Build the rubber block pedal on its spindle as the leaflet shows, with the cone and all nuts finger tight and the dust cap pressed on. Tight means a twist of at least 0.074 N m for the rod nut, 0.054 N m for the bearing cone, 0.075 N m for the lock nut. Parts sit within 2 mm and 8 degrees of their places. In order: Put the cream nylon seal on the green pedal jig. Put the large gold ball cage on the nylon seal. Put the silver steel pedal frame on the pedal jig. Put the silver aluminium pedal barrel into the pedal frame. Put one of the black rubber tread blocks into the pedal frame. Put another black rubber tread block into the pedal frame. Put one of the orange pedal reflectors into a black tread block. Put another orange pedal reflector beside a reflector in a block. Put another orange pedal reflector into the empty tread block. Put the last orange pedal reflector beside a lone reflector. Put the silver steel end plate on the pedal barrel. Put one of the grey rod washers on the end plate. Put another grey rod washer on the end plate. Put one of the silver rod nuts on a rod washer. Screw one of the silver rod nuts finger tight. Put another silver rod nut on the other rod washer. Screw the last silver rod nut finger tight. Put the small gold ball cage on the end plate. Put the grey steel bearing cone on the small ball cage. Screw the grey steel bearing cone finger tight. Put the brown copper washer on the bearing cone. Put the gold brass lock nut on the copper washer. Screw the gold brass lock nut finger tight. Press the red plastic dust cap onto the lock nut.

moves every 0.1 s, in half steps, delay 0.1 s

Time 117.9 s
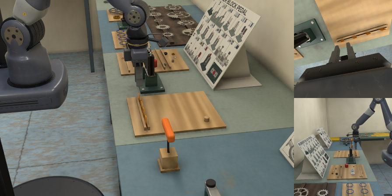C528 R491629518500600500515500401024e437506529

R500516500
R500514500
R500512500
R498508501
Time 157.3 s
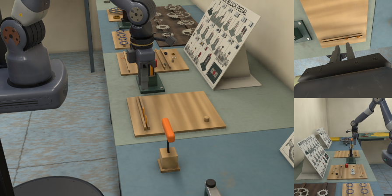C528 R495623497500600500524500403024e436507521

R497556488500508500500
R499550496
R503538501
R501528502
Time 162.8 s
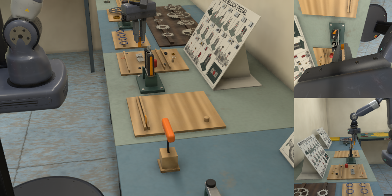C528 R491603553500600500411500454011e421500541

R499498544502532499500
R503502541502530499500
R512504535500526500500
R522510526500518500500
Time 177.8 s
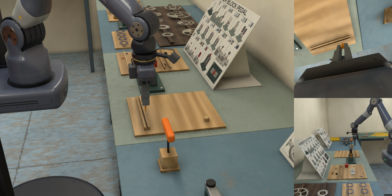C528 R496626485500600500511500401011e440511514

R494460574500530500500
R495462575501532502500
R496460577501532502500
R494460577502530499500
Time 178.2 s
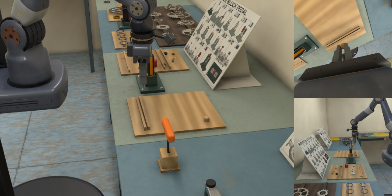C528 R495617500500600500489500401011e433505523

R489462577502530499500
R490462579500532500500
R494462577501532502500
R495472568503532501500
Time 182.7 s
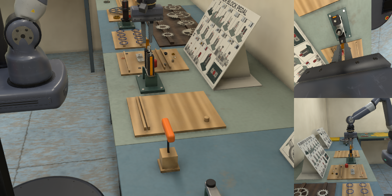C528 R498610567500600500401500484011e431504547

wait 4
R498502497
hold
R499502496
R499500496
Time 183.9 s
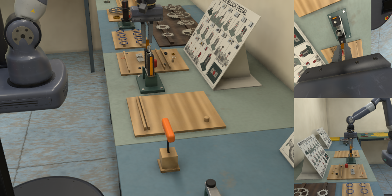C528 R498610567500600500401500484011e431504547

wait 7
R499500498
R499502498
R499504498
R500504500
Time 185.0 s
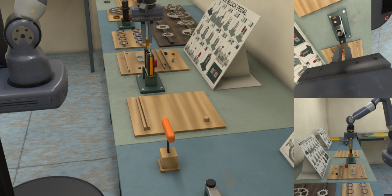C528 R498610567500600500401500484011e431504547

R500502500500502500500
R500502500
hold
hold
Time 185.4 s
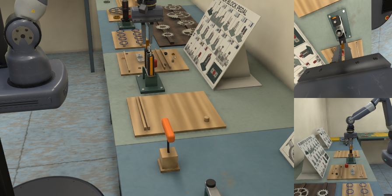C528 R498611567500600500401500485011e431504547

hold
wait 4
R498502497
R496502498
R497502499
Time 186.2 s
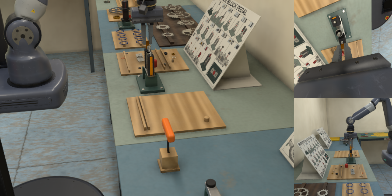C528 R498611567500600500401500485011e432504547

R500502500
R500504500
hold
R497500499
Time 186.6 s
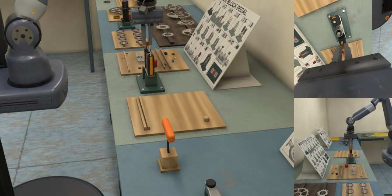C528 R498612567500600500401500485011e432504547

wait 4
R499500498
R499502498
R499504498
R499506498
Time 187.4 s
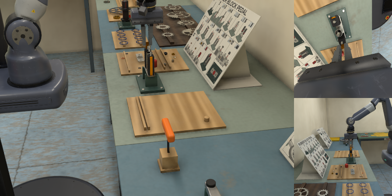C528 R498612567500600500401500485011e432504547

R499508498
R499508498
R499506498
hold
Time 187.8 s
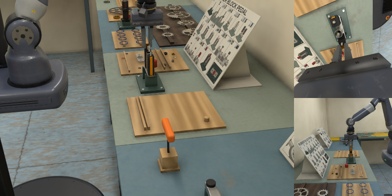C528 R498614567500600500401500485011e433505548

hold
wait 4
R499500498500500500509
hold
hold
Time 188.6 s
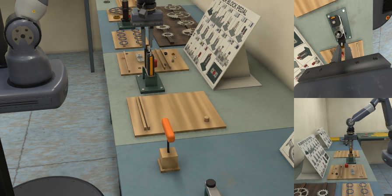C528 R498615567500600500401500485017e433505548

hold
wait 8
R500494500
R500486500
R500474500
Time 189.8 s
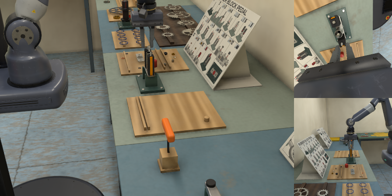C528 R498614567500600500401500485020e433505548

R498466504500500500506
R493470522
R489480544
R485496563
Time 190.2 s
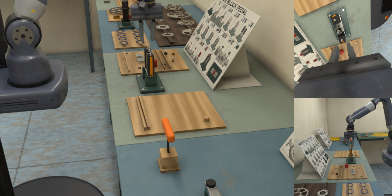C528 R498609568500600500401500485026e430503548

R483512572500500500504
R486524577
R488532578500500500504
R486536577
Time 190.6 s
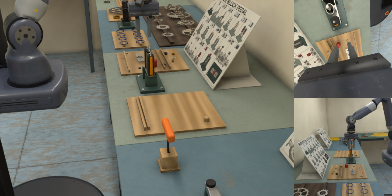C528 R495609582500600500401500485030e431505554

R485536575502500499503
R486536572
R488536571503500501504
R489538573
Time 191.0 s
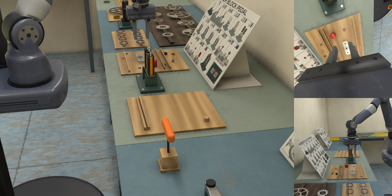C528 R492619602500600499401500485037e435510564

R490540572
R492550553500502500500
R495560528
R497558509
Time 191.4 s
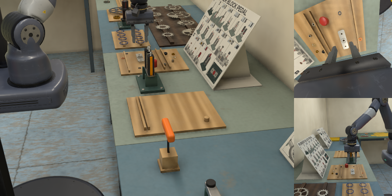C528 R490628617500600499401500486041e440517574

R497552499
R498540497
R499530498
R500520500
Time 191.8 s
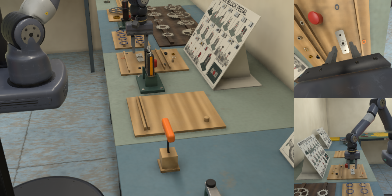C528 R489640618500600500401500486041e444522579

R499516498
R498514497
R499514496
R499510496
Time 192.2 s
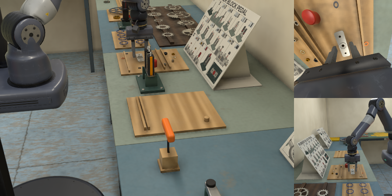C528 R489645618500600500401500486041e446524580

R499506496
R499502498
R499500498
hold
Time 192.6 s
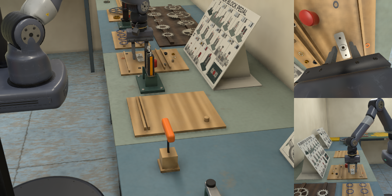C528 R490646618500600500401500486041e447525581

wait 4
R499498496
hold
hold
hold
R499498498500500500496
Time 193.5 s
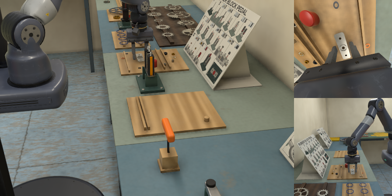C528 R490646618500600500401500486041e447525580

hold
R499498498500500500496
hold
R499498498500500500496
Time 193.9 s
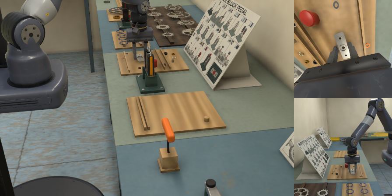C528 R490646618500600500401500486034e447525580

hold
R498500497502500499496
hold
R498500497500500500496
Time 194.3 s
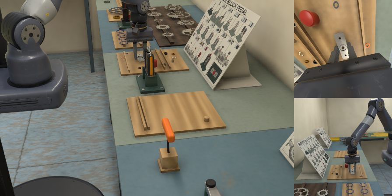C528 R490646618500600500401500486027e446525580

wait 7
R499494498
R499486498
R500472500
R500462500
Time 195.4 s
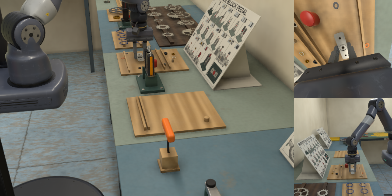C528 R489645618500600500401500486027e446524580

R499450496
R498440487
R502434467
R506432448500498500500
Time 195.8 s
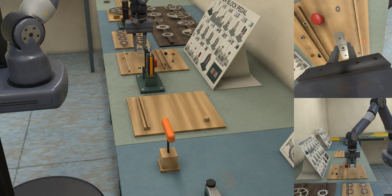C528 R490635617500600500401500486027e442519576

R509434438
R511436437
R513436436
R510436436
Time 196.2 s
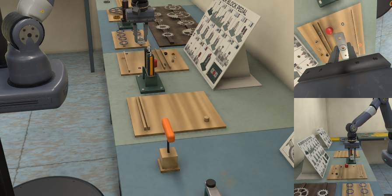C528 R492621605500600500401500485027e436511565

R510440436
R511444434498498501500
R511454427
R512466422
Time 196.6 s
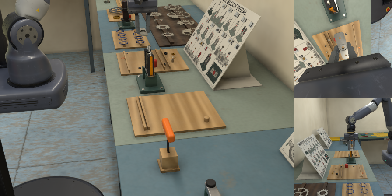C528 R494608591500600500401500484027e431505556

R516482417
R517496414
R515502418
R511500427
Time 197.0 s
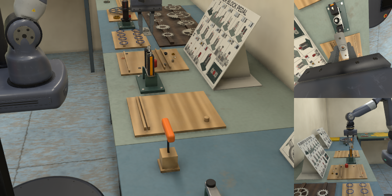C528 R498603573499600500401499484027e429503548

R508500440
R506500452
R505502468
R501504480
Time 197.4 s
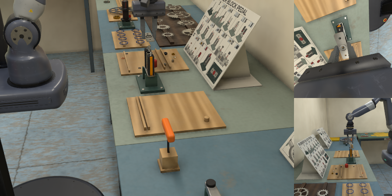C528 R500604559500600500401500484027e429503544

R498506489
R497506492
R498506497
R499506498
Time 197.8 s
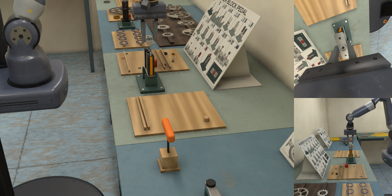C528 R500605556500600500401500484027e429503543

R497506499
R497506499
R499506498
R499506498
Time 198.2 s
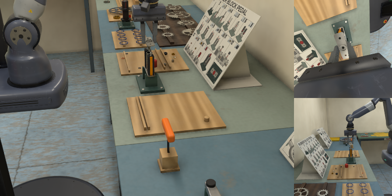C528 R500607556500600500401500484027e430503543

R499504498
R499502498
hold
hold
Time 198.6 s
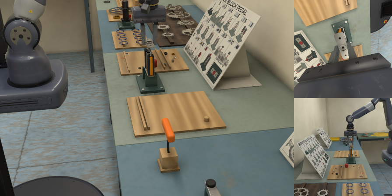C528 R500608556500600500401500484027e430503543

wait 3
R498500501
hold
R500502500
hold
hold
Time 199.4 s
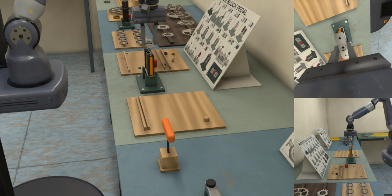C528 R500608557500600500401500484027e431503543

R499500498
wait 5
R498498501
hold
hold
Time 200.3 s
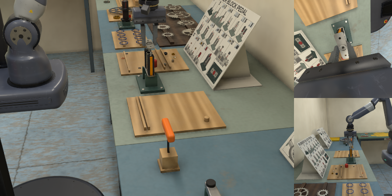C528 R500609557500600500401500484027e431503543

R499500498
R499502498
R497502499
R497502499
R499502498
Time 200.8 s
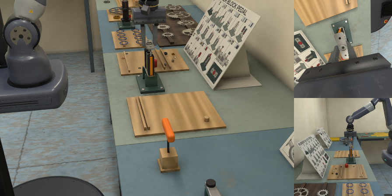C528 R500609557500600500401500484027e431503544

hold
hold
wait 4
R499500498
R497502499
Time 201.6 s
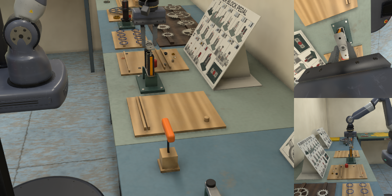C528 R500610557500600500401500484027e431504544

R497502499
R499502498
R499504498
hold
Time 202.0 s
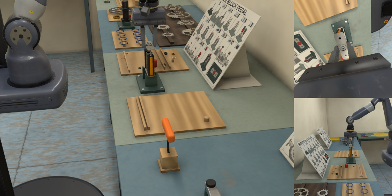C528 R500610557500600500401500484027e431504544

R499502498
hold
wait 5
R499500498
R499504498
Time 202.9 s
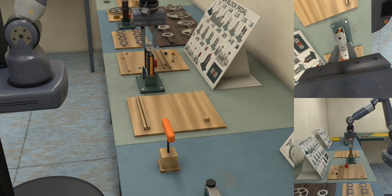C528 R500611557500600500401500484027e432504544

R501506497
R499506498
R499506498
R499504498
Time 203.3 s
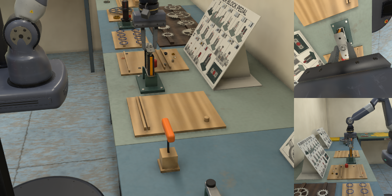C528 R500612557500600500401500484027e433504544

R499502498
hold
hold
hold
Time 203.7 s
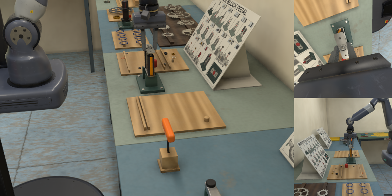C528 R500613557500600500401500484027e433504544

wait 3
R498500497
R496502498
hold
R498502497
R498502497
R499504498
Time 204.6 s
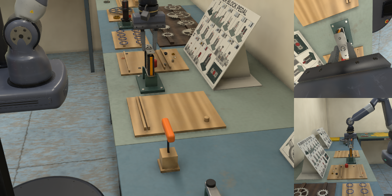C528 R500614557500600500401500484027e433504544

hold
hold
R499500498
hold
hold
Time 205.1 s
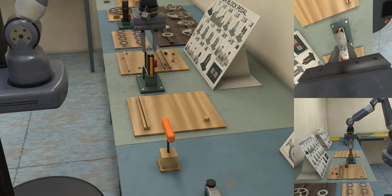C528 R500615557500600500401500484027e434505544

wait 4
R499500498
R499502498
R499504498
R499504498
R499504498
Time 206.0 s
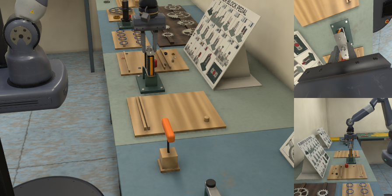C528 R500615557500600500401500484027e434505544

R499504498
hold
R500500500
hold
hold
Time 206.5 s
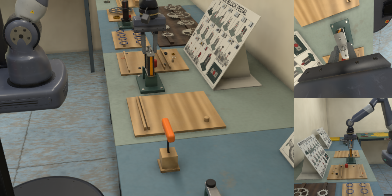C528 R500616557500600500401500484027e435505544

R499498498
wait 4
R499500498
hold
R497500499
R497502499
R497504499
R499504498
